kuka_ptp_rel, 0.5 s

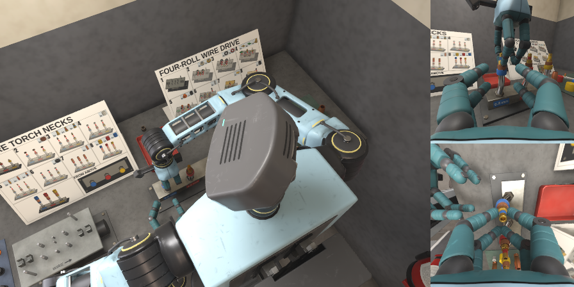R joints 81 -2 -95 90 -100 85 -84, 354 107 144, 0 0 -100, 100 -5 0, 10, tips 18 -12 129, 19 14 131, -19 3 131, -19 -7 130. L joints 29 56 -121 112 -101 -91 -141, 290 151 120, 90 -38 22, -39 -92 0, 42, tips 19 29 131, 19 -30 132, -19 -29 131, -19 29 131. Torso joints 778. Base. Camera -88 165 1079, 45 -23 -86, -49 -87 -2

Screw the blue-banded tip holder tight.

R: PTP_REL {A1 -3.33, A2 -0.91, A3 2.24, A4 0.16, A5 -3.21, A6 2.39, A7 32.93}
R: GRIP(0.0)
L: PTP_REL {A1 -0.21, A2 -0.44, A3 0.06, A4 -0.84, A5 0.07, A6 -0.24, A7 0.38}
L: GRIP(41.9)
SET_torso({t1 3.2})
